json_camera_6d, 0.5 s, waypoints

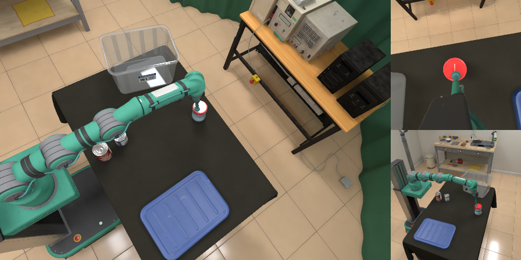R 11 -118 1283, 5 27 96, 56 79 -25, 0. Camera 1259, 13 -38 -92
{"arm": {"position": [0.011, -0.118, 1.283], "rotation": [0.827, -0.550, 0.117, 0.560, 0.790, -0.251], "gripper": 0.000}}

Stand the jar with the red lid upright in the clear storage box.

{"arm": {"position": [-0.069, -0.218, 1.150], "rotation": [0.827, -0.552, 0.105, 0.559, 0.791, -0.249], "gripper": 0.000}}
